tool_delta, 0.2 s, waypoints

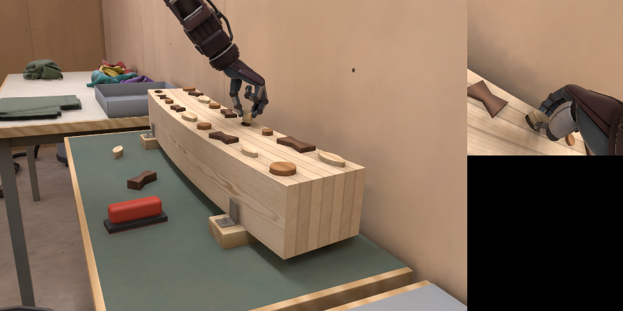R 31 193 902, 0 100 -1, 98 0 21, 13, tips 12 26 104, 20 52 105, 4 52 105, -9 36 47, -18 35 42. Base. Camera 1126, 0 31 95, 100 -1 0

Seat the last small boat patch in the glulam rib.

R500497506499502500487t502524490i498488495m500488494r500500500l500500500 B500500500
